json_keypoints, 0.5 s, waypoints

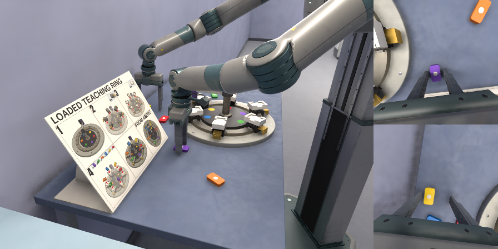R 690 -369 18, 0 0 -100, -92 40 0, 92. L 597 17 17, 0 0 -100, 44 90 0, 48. Base. Camera 730 850 546, -16 -87 -46, -98 17 1
{"right": {"points": [689.6, -369.6, 137.6, 741.3, -391.3, 17.7, 638.8, -347.1, 17.4]}, "left": {"points": [596.2, 16.6, 137.2, 611.5, 47.4, 17.2, 581.5, -14.2, 17.2]}, "base": [0.0, 0.0, 0.000]}

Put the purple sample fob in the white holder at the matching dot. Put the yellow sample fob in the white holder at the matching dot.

{"right": {"points": [689.7, -369.7, 137.4, 715.4, -380.2, 17.5, 665.0, -358.5, 17.3]}, "left": {"points": [596.0, 16.3, 136.9, 604.4, 33.0, 17.0, 588.2, -0.4, 16.9]}, "base": [-0.3, 0.3, 0.001]}
